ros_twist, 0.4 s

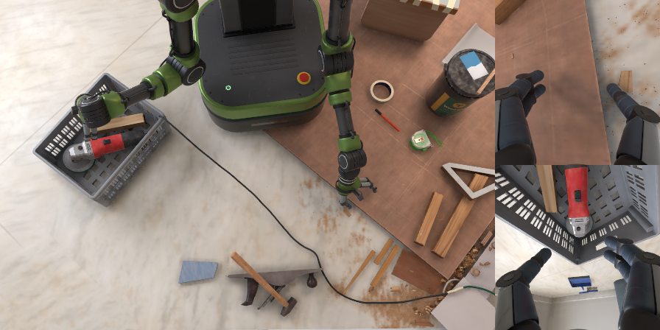R 243 -644 274, 7 -36 -93, 97 25 -3, 79, tips 0 -49 145, 12 48 147, -12 48 146. L 551 306 37, 29 54 -79, 46 -80 -37, 94, tips 0 54 146, 12 -57 147, -12 -57 147. Camera 835 -166 1648, -27 4 -96, 11 99 1

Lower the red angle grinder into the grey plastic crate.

right_twist: {linear: {x: 0.000, y: 0.000, z: 0.000}, angular: {x: 0.00, y: 0.00, z: 0.00}}
right_gripper: {position: 0.080}
right_thumb: {thumb_x: 0.000, thumb_y: 0.000, thumb_z: 0.000}
right_index: {index_x: 0.000, index_y: 0.000, index_z: 0.000}
right_middle: {middle_x: 0.000, middle_y: 0.000, middle_z: 0.000}
left_twist: {linear: {x: -0.003, y: 0.000, z: 0.001}, angular: {x: 0.00, y: 0.00, z: 0.00}}
left_gripper: {position: 0.103}
left_thumb: {thumb_x: 0.000, thumb_y: 0.009, thumb_z: 0.000}
left_index: {index_x: 0.000, index_y: 0.000, index_z: 0.000}
left_middle: {middle_x: 0.000, middle_y: 0.000, middle_z: 0.000}
